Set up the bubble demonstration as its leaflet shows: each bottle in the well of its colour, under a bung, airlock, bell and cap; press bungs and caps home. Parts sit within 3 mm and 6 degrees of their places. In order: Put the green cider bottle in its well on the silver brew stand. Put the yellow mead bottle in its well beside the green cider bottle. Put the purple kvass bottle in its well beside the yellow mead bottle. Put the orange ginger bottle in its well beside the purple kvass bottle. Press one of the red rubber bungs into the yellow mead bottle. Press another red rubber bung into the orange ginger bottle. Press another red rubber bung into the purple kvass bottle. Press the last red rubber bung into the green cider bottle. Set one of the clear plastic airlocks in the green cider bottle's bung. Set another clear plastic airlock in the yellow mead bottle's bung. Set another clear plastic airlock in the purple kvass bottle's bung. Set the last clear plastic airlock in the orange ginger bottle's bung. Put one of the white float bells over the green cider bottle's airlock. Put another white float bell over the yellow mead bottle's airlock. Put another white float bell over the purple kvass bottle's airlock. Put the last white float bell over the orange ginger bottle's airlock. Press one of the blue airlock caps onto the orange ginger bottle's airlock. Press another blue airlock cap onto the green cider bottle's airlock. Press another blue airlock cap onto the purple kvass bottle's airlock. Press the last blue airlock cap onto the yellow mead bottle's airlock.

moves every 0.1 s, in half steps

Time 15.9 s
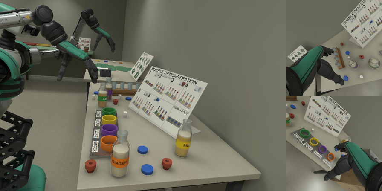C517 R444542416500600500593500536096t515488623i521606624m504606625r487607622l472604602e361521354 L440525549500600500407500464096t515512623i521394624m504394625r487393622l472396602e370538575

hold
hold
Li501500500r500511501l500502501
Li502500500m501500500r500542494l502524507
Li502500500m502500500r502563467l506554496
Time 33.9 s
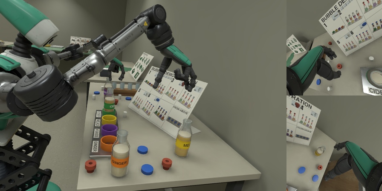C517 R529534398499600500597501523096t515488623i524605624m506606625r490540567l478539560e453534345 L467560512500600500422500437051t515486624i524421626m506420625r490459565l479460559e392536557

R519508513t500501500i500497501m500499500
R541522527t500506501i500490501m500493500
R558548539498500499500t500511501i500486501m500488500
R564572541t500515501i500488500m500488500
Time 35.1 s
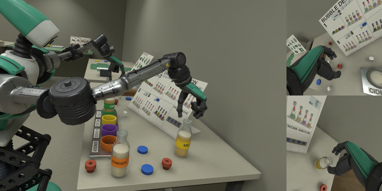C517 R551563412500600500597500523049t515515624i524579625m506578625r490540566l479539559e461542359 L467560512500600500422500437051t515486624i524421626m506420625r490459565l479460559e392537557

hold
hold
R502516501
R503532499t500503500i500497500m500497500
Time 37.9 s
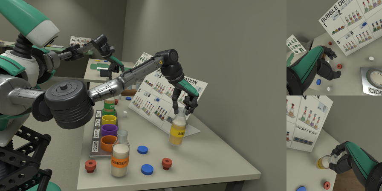C517 R545562415500600500596500527025t515525624i524565626m505566625r490542557l478541552e460543355 L467560512500600500422500437051t515486624i524421626m506420625r490459565l479460559e392537557

R400486554500488500500e488498473
R399490553499488502500e489500477
R397492551499488502500e495502485
R397488551501488503500e495496490
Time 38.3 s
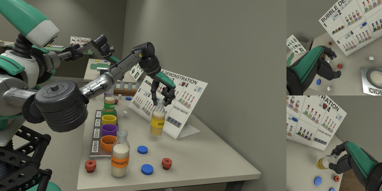C517 R525559426501600500594499534025t515525624i524565626m505566625r490543556l478542551e457543351 L467560512500600500422500437051t515486624i524421626m506420625r490459565l479460559e392537557

R397488553501488503500
R399488553499488502500
R399490553499488502500
R398488555499488502500
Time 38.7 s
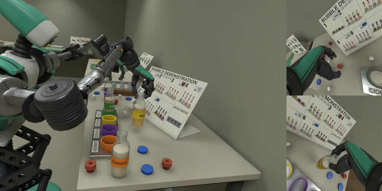C517 R505558437501600500591499542025t515525624i524565626m505566625r490543556l478542551e458542351 L467560512500600500422500437051t515486624i524421626m506420625r490459565l479460559e392537557

R397488553499488502500
R397488553499486502500e509482529
R401492552500486500500e510482533
R406498552500488500500e510482537
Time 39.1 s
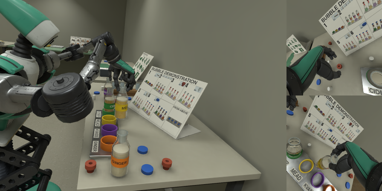C517 R482556450501600500586499551025t515525624i524565626m505566625r490543556l478542551e460539357 L467560512500600500422500437051t515486624i524421626m506420625r490459565l479460559e392537557

R422512542499490502500
R443520529
R469518515501496503500
R490506505502498501500
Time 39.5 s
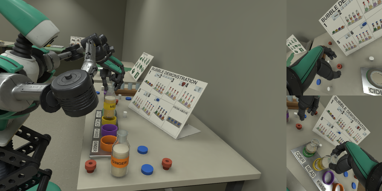C517 R469559457500600500583500555025t515525624i524565626m505566625r490543556l478542551e461538362 L467560512500600500422500437051t515486624i524421626m506420625r490459565l479460559e392537557

hold
R500498500
hold
hold
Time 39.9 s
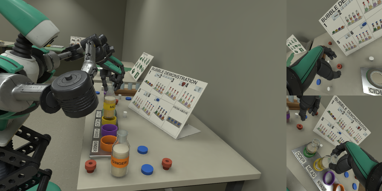C517 R469559457500600500583500556025t515525624i524565626m505566625r490543556l478542551e461539362 L467560512500600500422500437051t515486624i524421626m506420625r490459565l479460559e392537557

R503502499
R506510500
R504520499
R500528500
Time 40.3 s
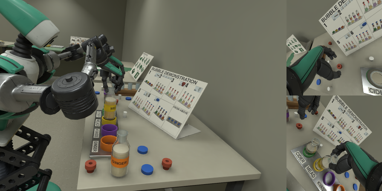C517 R470562457500600500583500556025t515525624i524565626m505566625r490543556l478542551e461540362 L467560512500600500422500437051t515486624i524421626m506420625r490459565l479460559e392537557

R498534499
R498532499
R498522499
R499510502
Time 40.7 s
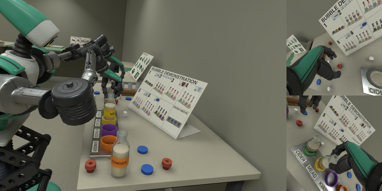C517 R470568457500600500583500555025t515525624i524565626m505566625r490543556l478542551e462543361 L467560512500600500422500437051t515486624i524421626m506420625r490459565l479460559e392537557

hold
R500502500498500499500
hold
hold
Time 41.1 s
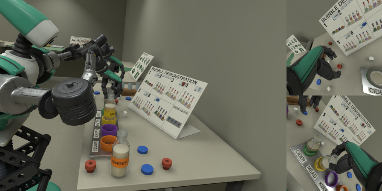C517 R470569457500600500583500555025t515525624i524565626m505566625r490543556l478542551e462543361 L467560512500600500422500437051t515486624i524421626m506420625r490459565l479460559e392537557

Rt503530490i497483495m500486494 L492488516500496500500
Rt501511498i499494499m500495499 L483478536500492500500
Rt500499500i500501500m500501500 L471480564500488500500
Rt500499500m500501500 L463490582500484500500
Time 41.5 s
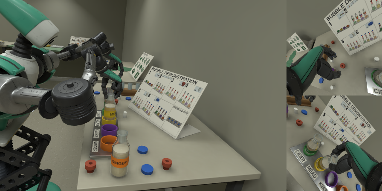C517 R470569457500600500583500555028t515523625i524566626m505566626r490543556l478542551e462543361 L464557519500600500425500434051t515486624i524421626m506420625r490459565l479460559e387537559

Rt500499500i500502500m500502500 L458500589500482500500
R498496499t500499500i500502500m500502500 L459502587500482500500
R499472496t500496499i500506499m500506499r500499501l500499501 L459508585502482501500
R502448488500504500500t500492499i500510499m500510499r500497503l500500503 L463512582502482501500
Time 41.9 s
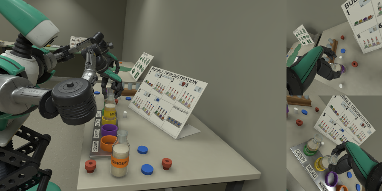C517 R470567457500600500583500556033t514521624i524569626m505570625r490542556l478542551e462543361 L456558537500600500434500425051t515486624i524421626m506420625r490459565l479460559e373541562

R511448455500514500500t501492500i499511500m501509500r500498506l500499504e487474470 L471522566502486501500
R521464423500524500500t501495500l501498506 L479528548500490500500
R529478400500530500500t500499500i500503500r500500503 L490522524500494500500
R531488394500532500500m500501500r500500502l500500502 L497510508
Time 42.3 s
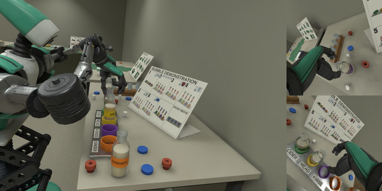C517 R474559444500600500590500543050t515514624i524580626m506579625r490540562l479540557e458540352 L451563548500600500440500420051t515486624i524421626m506420625r490459565l479460559e364544563

R531492394500534500500r500500502l500500502
R531496394499534502500r500500502
R531496394499532502500r500500502e450504430
R530498396500532500500r500500502l501499501e447506433
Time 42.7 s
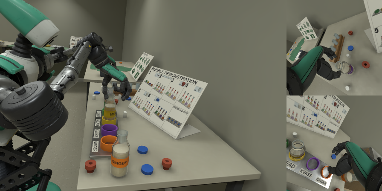C517 R480558422500600501598500521050t515514624i524580625m506579625r490540565l478540559e448541336 L451563548500600500441500420051t515486624i524421626m506420625r490459565l479460559e364544563

R532500397498532499500e448508442
R531500399498534499500e448506448
R529500400498534499500
R527500399500532500500
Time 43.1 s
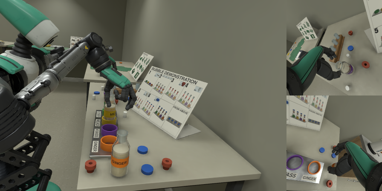C517 R486558401500600501600500497050t515514624i524580625m506579625r490540566l479539560e437543325 L451563548500600500441500420051t515486624i524421626m506420625r490459565l479460559e364544563

R528502397500532500500
R527506399500532500500
R523518417498526499500
R517528438497520501500
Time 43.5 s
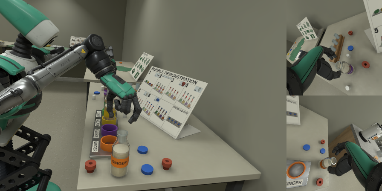C517 R491560381500600501597500476050t515514624i524580625m506579625r490540566l479539560e426545318 L451563548500600500441500420051t515486624i524421626m506420625r490459565l479460559e364544563

R510524465
R505512487500504500500
R501502498
hold
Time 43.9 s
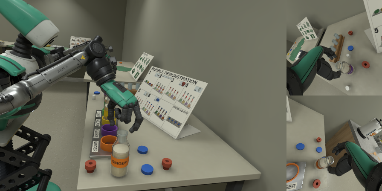C517 R492563376500600501596500472050t515514624i524580625m506579625r490540566l479539560e423546316 L451563548500600500441500420051t515486624i524421626m506420625r490459565l479460559e364544563

hold
hold
hold
L500502500
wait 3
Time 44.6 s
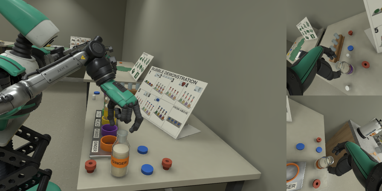C517 R492563376500600501596500472050t515514624i524580625m506579625r490540566l479539560e423546316 L451563548500600500441500420051t515486624i524421626m506420625r490459565l479460559e364544563

L498516499
L498532499t500497500i500503500m500502500
L498542499t500495500i500505500m500504500
L499536502t500495500i500506500m500504500
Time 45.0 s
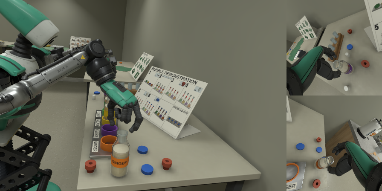C517 R492563376500600501596500472050t515514624i524580625m506579625r490540566l479539560e423546316 L451567548500600500441500420048t515485624i524423626m506421625r490459565l479460559e363545563

L497524501t500495500i500506500m500504501
L500510500t500496500i500506500m500504501
Lt500496500i500506500m500505500
Lt500496500i500506500m500506500
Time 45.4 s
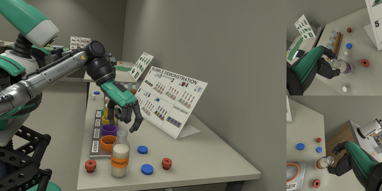C517 R492563376500600501596500472050t515514624i524580625m506579625r490540566l479539560e423546316 L451572548500600500441500420034t516479624i524431626m506428626r490459565l479460559e362546563

Lt499496500i500506500m500506500
Lt499495500i500501500m500505500
Lt499500500m500506500
Lt501493498i499507498m500504498
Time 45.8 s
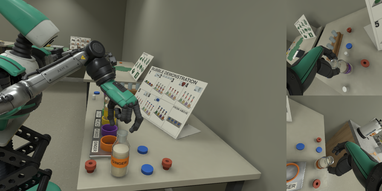C517 R492563376500600501596500472050t515514624i524580625m506579625r490540566l479539560e423546316 L451572548500600500441500420029t515476625i524433626m506433626r490459565l479460559e362546563

Lt502478494i498514496m500510496r500500498l500500498
L498498499t503470490i498517495m500512494r500500497
L498490499l501500497
L500480500i497516495m499513495r500500497
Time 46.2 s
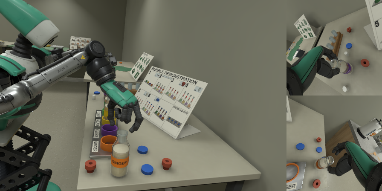C517 R492563376500600501596500472050t515514624i524580625m506579625r490540566l479539560e423546316 L451572548500600500441500420025t515475624i525436626m506434625r490459563l479460557e362546563

L500468500t503470489i496517494m499514494r500500497l501500498
L500464500t504466487i496519493m499515493l500500498
L500470500t505463485i496521492m500517492r500500497l500500498
Lt505462484i497522492m500518492l500500498
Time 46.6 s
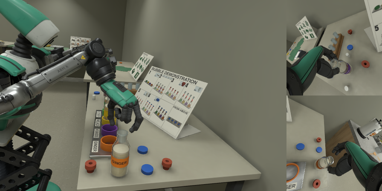C517 R492563376500600501596500472050t515514624i524580625m506579625r490540566l479539560e423546316 L451566548500600500441500420025t515475624i524435626m506435625r490459560l479460554e363545563

Lr500499497l500499498
Ll500499498
L499494496502502501500
L502476475502508501500r499499499l500499499
